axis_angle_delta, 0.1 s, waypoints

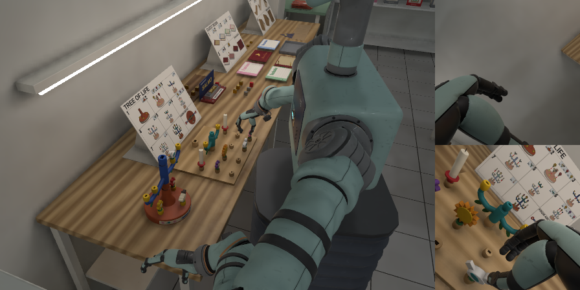R 188 -477 121, 0 0 -100, 97 -25 0, 27, tips 13 19 105, 18 59 106, 4 59 105. L 347 262 206, 42 0 -91, -91 0 -42, 81, tips 13 10 103, 18 -89 104, 3 -90 105. Base. Camera 178 705 925, 9 -80 -60, -99 -11 0

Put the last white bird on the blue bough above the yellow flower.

right position: 0.0 0.0 -4.5; rotation: 0.63 0.74 -0.22 0.7; gripper: 2.8
left position: 0.1 0.0 0.0
base: 0.1 0.0 0.0
